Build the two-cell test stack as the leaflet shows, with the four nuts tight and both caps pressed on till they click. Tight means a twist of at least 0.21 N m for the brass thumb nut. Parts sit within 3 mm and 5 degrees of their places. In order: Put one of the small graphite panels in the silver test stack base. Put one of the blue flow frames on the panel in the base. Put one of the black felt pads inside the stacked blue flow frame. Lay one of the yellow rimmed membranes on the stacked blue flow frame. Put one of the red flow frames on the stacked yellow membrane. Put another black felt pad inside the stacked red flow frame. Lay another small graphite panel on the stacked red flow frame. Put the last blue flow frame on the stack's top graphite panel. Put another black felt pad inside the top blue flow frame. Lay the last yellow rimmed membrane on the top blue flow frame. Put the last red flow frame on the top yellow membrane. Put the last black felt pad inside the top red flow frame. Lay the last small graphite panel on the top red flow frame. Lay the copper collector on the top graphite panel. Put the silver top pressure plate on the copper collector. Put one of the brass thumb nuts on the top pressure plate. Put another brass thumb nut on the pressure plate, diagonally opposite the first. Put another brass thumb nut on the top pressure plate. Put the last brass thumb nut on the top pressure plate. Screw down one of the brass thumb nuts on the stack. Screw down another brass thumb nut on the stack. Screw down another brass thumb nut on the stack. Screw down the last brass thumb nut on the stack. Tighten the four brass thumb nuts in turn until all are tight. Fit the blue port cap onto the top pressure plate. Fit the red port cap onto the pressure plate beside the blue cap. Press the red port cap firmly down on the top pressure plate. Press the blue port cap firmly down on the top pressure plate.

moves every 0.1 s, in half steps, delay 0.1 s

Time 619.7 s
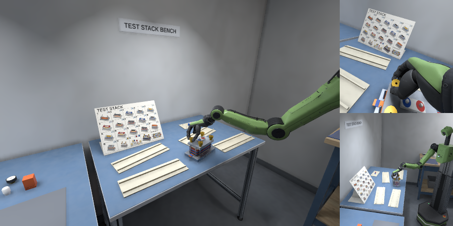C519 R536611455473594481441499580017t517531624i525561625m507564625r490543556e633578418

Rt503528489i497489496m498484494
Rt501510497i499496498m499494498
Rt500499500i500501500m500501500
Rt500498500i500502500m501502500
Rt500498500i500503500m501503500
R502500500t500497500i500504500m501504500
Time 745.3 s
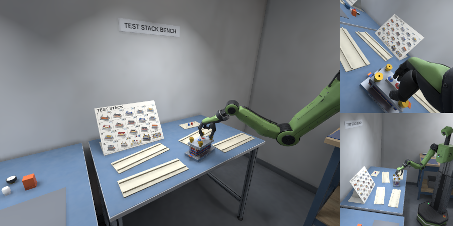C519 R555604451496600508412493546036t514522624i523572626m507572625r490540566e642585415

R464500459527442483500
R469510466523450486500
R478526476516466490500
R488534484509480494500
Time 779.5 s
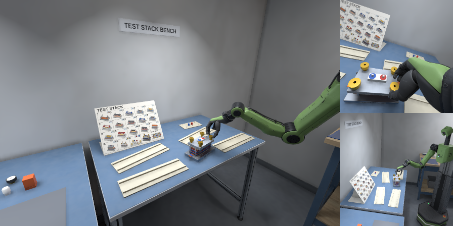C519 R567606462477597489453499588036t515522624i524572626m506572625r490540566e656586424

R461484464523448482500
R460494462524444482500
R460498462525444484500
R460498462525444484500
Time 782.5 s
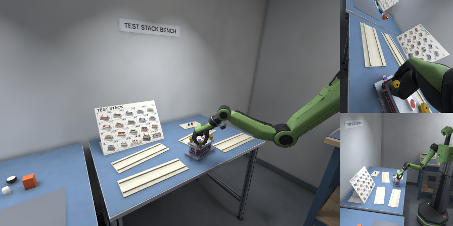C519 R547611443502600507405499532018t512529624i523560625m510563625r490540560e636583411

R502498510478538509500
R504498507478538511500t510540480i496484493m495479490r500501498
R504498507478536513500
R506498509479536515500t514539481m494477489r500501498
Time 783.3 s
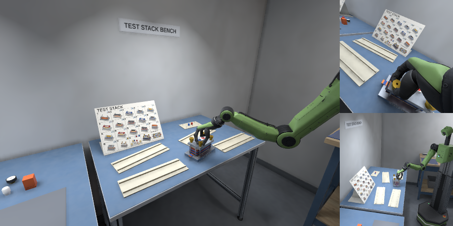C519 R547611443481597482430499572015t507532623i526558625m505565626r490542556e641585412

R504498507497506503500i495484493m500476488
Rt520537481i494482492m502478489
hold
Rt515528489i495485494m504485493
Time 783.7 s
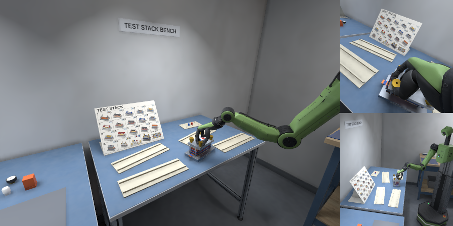C519 R548612444480596481432500573015t511532623i527561626m508564626r490543555e642585412

Rt503510498i497493498m495492497
R497494503t496499500i499499500m492498499
Rt498498500i499501500m496500499
Rt500497500i500503500m498502499
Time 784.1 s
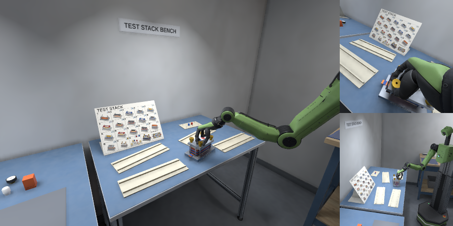C519 R547611443480596481432500573018t507529623i527560626m500563626r490543555e642585412

Rt501497499i500504499m498504499
Rt504492500i500512499m501510500r500498505
R500500502t506492500i498512499m503507500r500499505
Rt506495501i497508500m505504500r500499505
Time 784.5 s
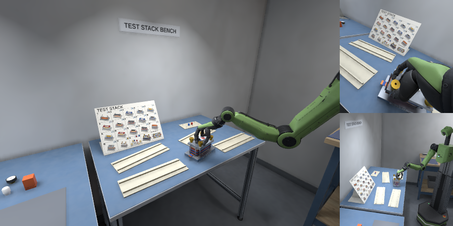C519 R547611444479596482432500574034t511522623i527571625m501571625r490541559e642585412

Ri497501500r500499506
Rm503500500
R500498500m502500500r500499504
R500492500m502500500r500500502
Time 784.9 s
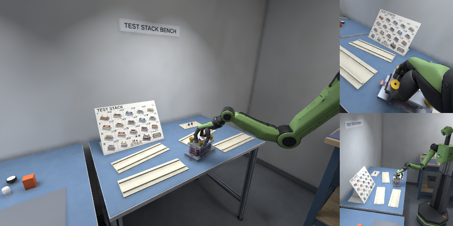C519 R548611444479596482432500574036t515521624i524572625m505572625r490540565e642585412

R500478500
R498468500503496497500t500501500
R486470510517478492500
R472478519531458484500
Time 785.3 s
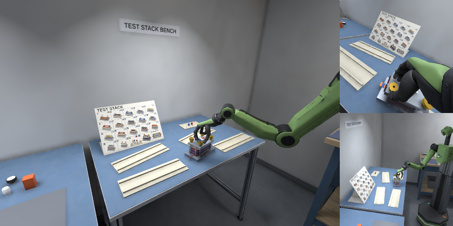C519 R547606445483597486427497569036t515521624i524572625m506572625r490540566e639583413

R466488522539448481500
R464496523541444480500
R467500524541444480500
R471502523539446481500
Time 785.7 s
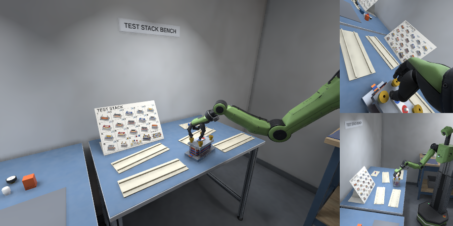C519 R540604451499599512406495533035t515522624i524572625m506572625r490540566e630577416

R477516518531456484500
R484530512522470491500
R491532506511484495500
R496524501
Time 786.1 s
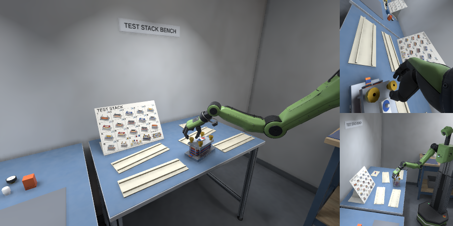C519 R536609455502596529400500509035t515522624i524572625m506572625r490540566e626574416

R500514500
hold
hold
hold
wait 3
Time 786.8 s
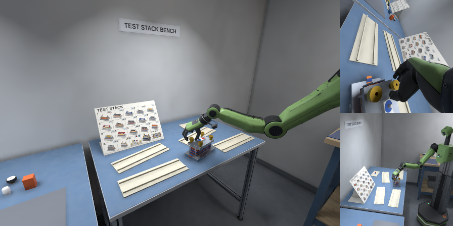C519 R536611455502596529400500509035t515522624i524572625m506572625r490540566e627574416

hold
R502500500t500507500i500493500m500492500
Rt500511500i500489500m500488500
Ri500489500m500488500
R500500498498502499500t500504501i500490500m500495500
Rt501512496i499496498m499494496r500500499
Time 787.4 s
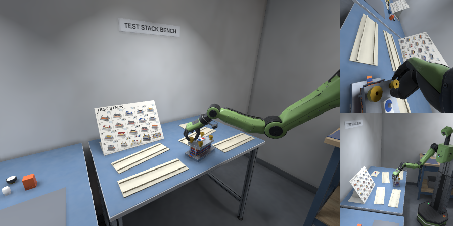C519 R536611455503596528400500510021t515527625i524563626m507564627r490540566e627574416

R500502500t503528489i498490495m499487493r500500497
R502502501496506501500t505539481i497484493m499482490
R500498502490514502500t504531487i498487495m500485493r500500497
R499498504484524504500t503524490i498489496m499486494r500500497
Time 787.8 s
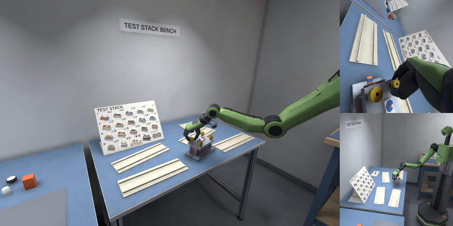C519 R536611455504597524401500515018t515530624i524563625m507564625r490540563e626574416

R497498505479532505500t503526490m499485493
R499498506477536507500t505530487i497487495m499483492r500500497
R502498508477536507500t507534484i497487495m499482491r500501497
R502498508478536509500t509536483i497486495m499481491
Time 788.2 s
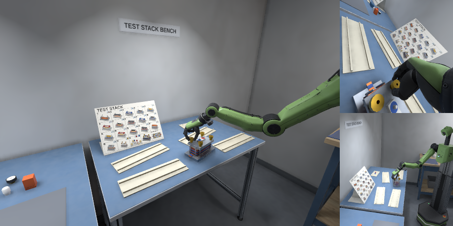C519 R536611455503600507408500538018t510530623i524561624m507565625r490541559e625572418

R504498509478538511500t511536483m498480491r500501498
R504498509478538513500r500501498
R506498509479538515500
R506498509481536517500t515534484r500501499
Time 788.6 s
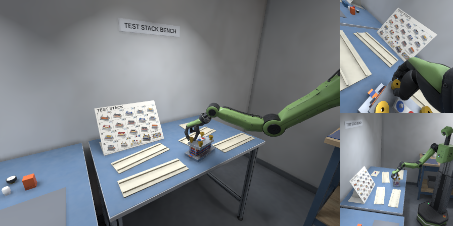C519 R536611455493599491421500562015t506532622i524560624m505564624r490542557e627574419

R507498511481534517500
R507498511485530516500t519533484i497486494m500479491r500501499
R507498511489522513500
R506498509t521533484
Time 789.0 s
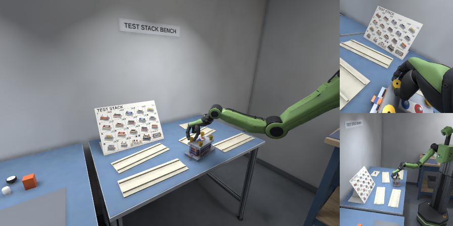C519 R536611455480596483435500576014t506533622i526560625m504565625r490543556e631576418

R504498509499506502500i495485493
hold
hold
Rt515525491i497487495m502484494
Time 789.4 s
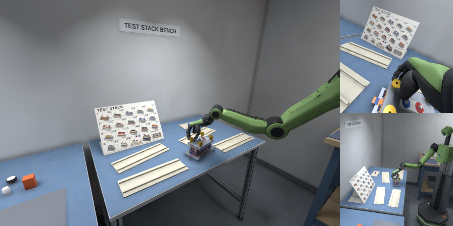C519 R536611455479596482436500577015t508533622i525561625m503564624r490543555e631576418

Rt506509498i499495498m501494498
Rt499499500i500501500m500501500
Rt499498500i499502500m499502500
Rt500498499i500503500m499504500
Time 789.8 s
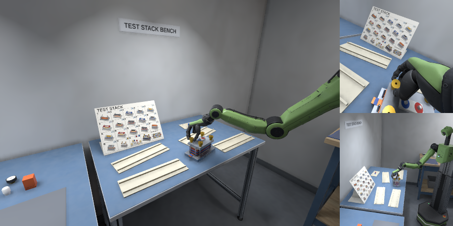C519 R537611456478596483437500578020t507529623i525564625m504565624r490543555e631576419

Rt500498499i500503499m499505500
R500500498500500500500t504493501i499508500m501506501r500498504
Rt506493502m502504501r500497506
Rt506495502r500497507
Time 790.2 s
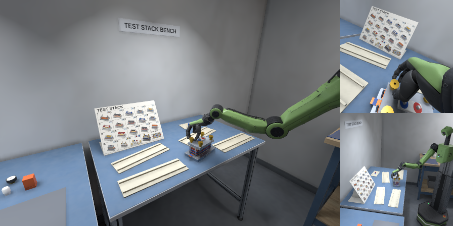C519 R537611456478596482437500578032t511524623i525570625m505571625r490541559e631576419

Rr500499506
Ri499500500r500500505
R500498500t501500500m501500500
R500494500t501500500
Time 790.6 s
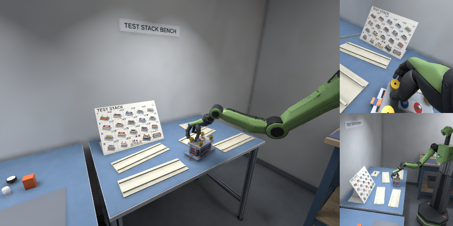C519 R537611456478596482437500578035t514522624i524572625m506572626r490540566e631576419

R500482500
R506474501503498497500
R530472505514484490500
R558474509528470481500
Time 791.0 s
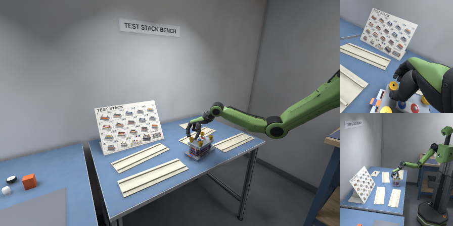C519 R539606457482597486433498575035t515522624i523572625m506572626r490540566e632577420

R577484511535460475500
R583494511537458473500
R583500511536458471500
R580504510535458473500
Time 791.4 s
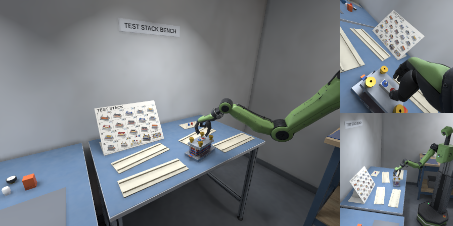C519 R557604460501599511414496550035t515522624i523572625m506572626r490540566e643582421

R561518506526468479500
R540532505515480486500
R519532502506490492500
R504526501
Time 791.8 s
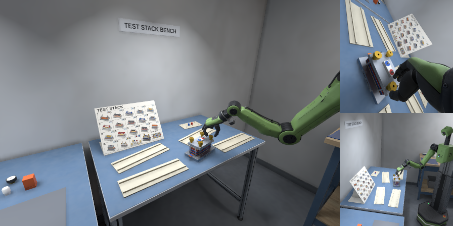C519 R567609462509596525406500534035t515522624i523572625m506572626r490540566e652586421

R500514500
hold
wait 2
R498500500t500504500i500497500m500495500
R496500501498502500500t500512500i500489500m500487500
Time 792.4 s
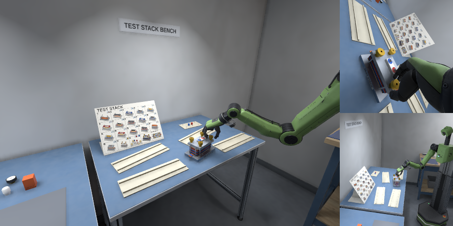C519 R568611462509596525406500534035t515522624i523571625m506572626r490540566e652586421

Ri500489500
Ri500489500m500494499
Rt501502499i500500499
R500502500498502500500t502517495i499494498m499490496r500500499
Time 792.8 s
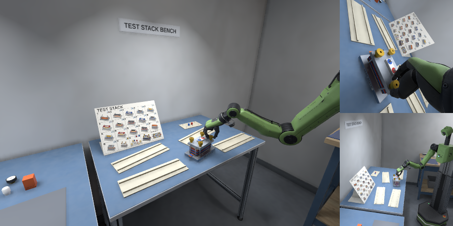C519 R567611462509597524406500535021t514527625i524563626m507563626r490540566e651586421

R500502502495508503500t504532487i498487494m499484492r500500497
R500500502493514504500t505541481i497481493m499479490
R499500504487524507500r500500497
R499498504482532510500m498479489r500500497
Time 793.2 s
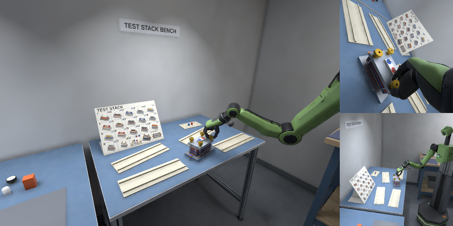C519 R567611462509598519409500542019t514528624i524561625m509562626r490540563e651586422

R501498504480536511500t506540481
R501500506480538513500t507538483i497485494m495480490r500500497
R503500505481538515500t507534486i497487495m494481491r500501497
R505500505483536516500t509532487i497490496m494482492
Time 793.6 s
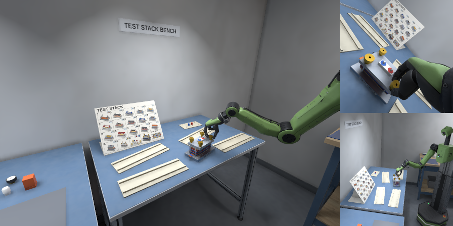C519 R567611462503600503424500565018t511528624i524559625m511563625r490540560e651585423

R505500505484536518500t512535485i497488495m496479490r500501497
R508500506484536520500t514538482i497486494m498477489r500501498
R508500506485536522500t515540481m498476488
R507500504485534522500t516540481i497485494m493475488r500501499
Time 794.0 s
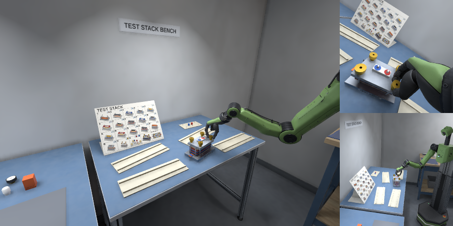C519 R567611462488599492443500582017t508530624i524559625m512564626r490542557e655586424

R507500504488528519500t518539481m493475487
R507502504492520516500
R507502504t521538481m496473486
Ri495485493m497474487
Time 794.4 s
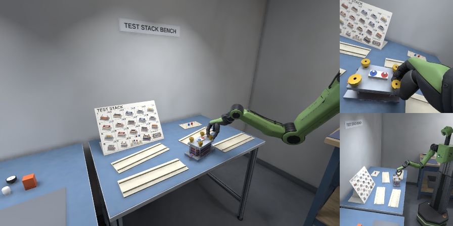C519 R567611462473595488458500591015t507532623i526559625m507564626r490543556e659587423

Rt521537482i494483492
hold
Rt515529489i495486494m498481491
Rt506511497i498495498m499493497
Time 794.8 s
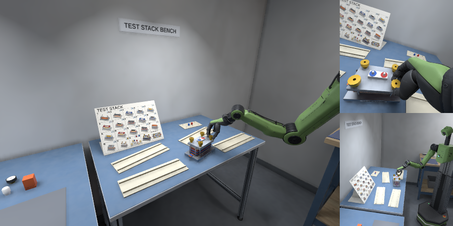C519 R568611462473595488458500591016t508531623i526560625m507564626r490543556e659587423

Rt499500500i501500500m500501500
Rt499498500i501502500m501502501
Rt500498500i500503500m501503500
R500500502500502500500t500497500i500504500m500504500
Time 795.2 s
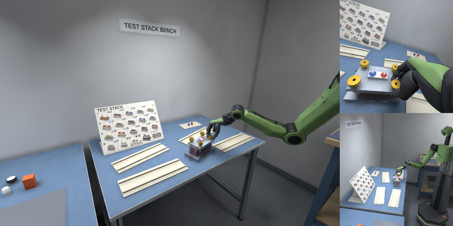C519 R568611463473595488459500591020t507528623i527562626m506565626r490543556e659587424

Rt504492500i500511499m500508499r500498504
Rt507492501i498509500m500506500r500499505
R500500500500500500500t506495501i497506500m500503500r500500506
Rt504499501r500499506
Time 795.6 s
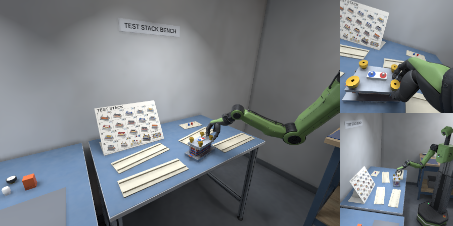C519 R568611463472595488460500592036t512521624i526572625m506572626r490541560e659587424

Rt502501500r500499505
R500496498
R500492498
R500482500r500500501
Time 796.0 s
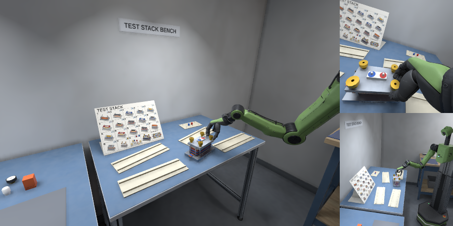C519 R568611463472595488460500592036t515521624i524572625m506572626r490540565e659587424

R498474499503496497500
R485472487510478489500
R471474472517460484500
R461484466523450482500
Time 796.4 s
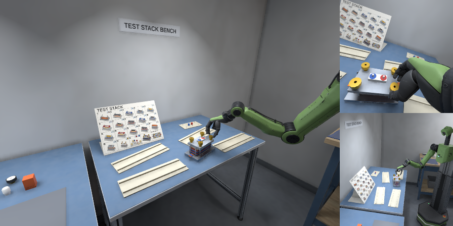C519 R566606461478597490450498586036t515521624i524572625m506572626r490540566e654586423

R458494463524446482500
R460498460524444482500
R462500460525444484500
R462502460525444484500
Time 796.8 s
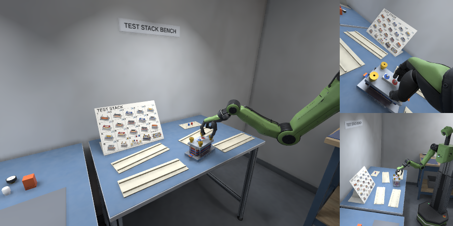C519 R558604454494600502419494558036t515521624i524572625m506572626r490540566e645585417

R462500460527444483500
R462500460527444485500
R464504461525446486500
R475518471518460490500
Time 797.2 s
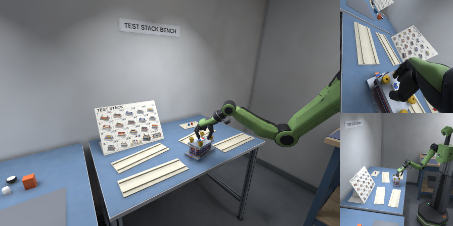C519 R550604446500598521402496519036t515521624i524572625m506572626r490540566e637583411

R483532481511476493500
R493534489505488497500
R499524496
R500512498
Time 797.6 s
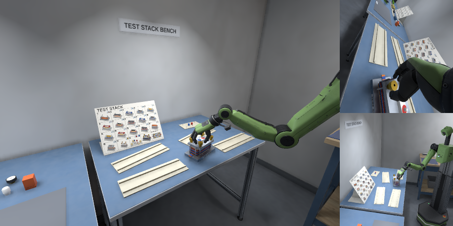C519 R547610443501596528400500502036t515521624i524572625m506572626r490540566e637583408

R500504500
hold
R500500500
Rt500503500i500496500m500495499
Rt500511500i500488500m500487499
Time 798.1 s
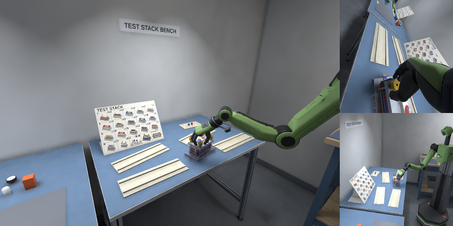C519 R547611443501596528400500503035t515522624i524572625m506571626r490540566e637584408

Rt500511500i500488500m500487500
R500500500498502500500t500511500i500489500m500490500
R500500500t500501499i499499499m500499499
Rt502516495i498493497m500493496r500500498
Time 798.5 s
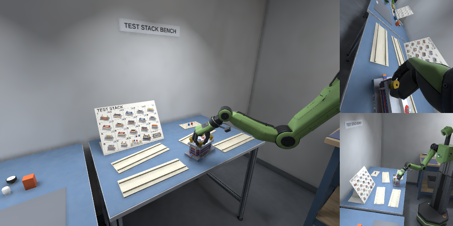C519 R547611443501596528400500504021t514526625i525562626m506563627r490540566e637583408

R502502500498502500500t504531488i497486494m499486492r500500497
R500500500496506501500t506540481i497480492m499480490
R500498502490512502500t506539482r500500497
R499498504484524502500i496480492r500500497
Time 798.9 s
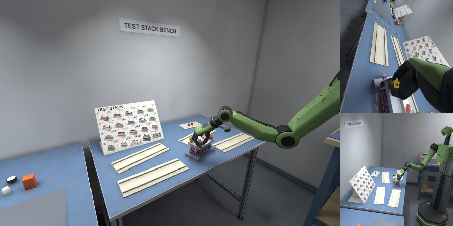C519 R547611443502597524400499508018t513529624i525562625m506562625r490540563e637583409

R499498504478532503500m499480490
R499498506477536506500r500500497
R500498508477536507500t511539481
R502498508477536507500
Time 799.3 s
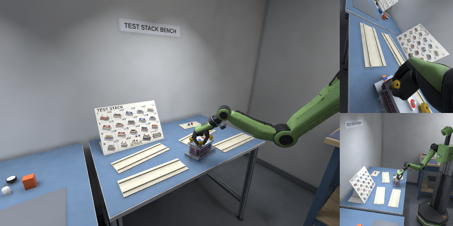C519 R547611443502600507405499533018t508529624i522560625m506562625r490541559e636582410

R504498509478538509500t515540481i498483493r500501497
R504498509478538511500
R507500511478538513500
R509500510479536515500m498478489r500501499
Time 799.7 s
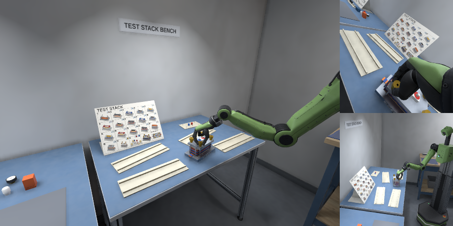C519 R547611443493599491418499557017t510529624i523558625m507564625r490542557e638583411

R509500510481534515500
R509500510484528512500t514538482m500476489r500502499
R506500509488522511500m505480491
R504500509493514506500i497482492
